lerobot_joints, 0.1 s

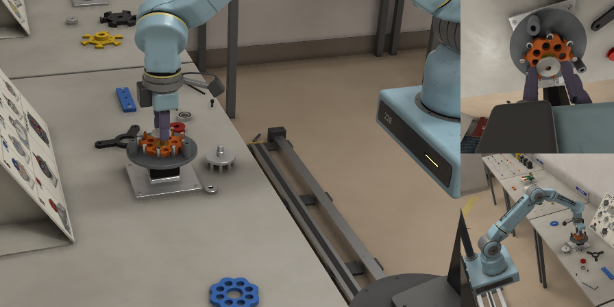R joints -8 51 -7 77 -9 61 -17, 677 44 107, 0 0 -100, 0 -100 0, 35. Torso joints 529. Base. Camera 921 1213 743, -26 -83 -49, -96 29 2
{"j1.pos": -8.0, "j2.pos": 51.0, "j3.pos": -7.1, "j4.pos": 77.0, "j5.pos": -9.4, "j6.pos": 61.2, "j7.pos": -17.2, "grip.pos": 48, "t1.pos": 529.5, "forward.pos": 0.0, "left.pos": 0.0, "turn_left.pos": 0.0}

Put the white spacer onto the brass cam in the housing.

{"j1.pos": -8.0, "j2.pos": 51.4, "j3.pos": -7.0, "j4.pos": 77.1, "j5.pos": -9.2, "j6.pos": 60.6, "j7.pos": -17.0, "grip.pos": 41, "t1.pos": 529.5, "forward.pos": 0.0, "left.pos": -0.1, "turn_left.pos": 0.0}
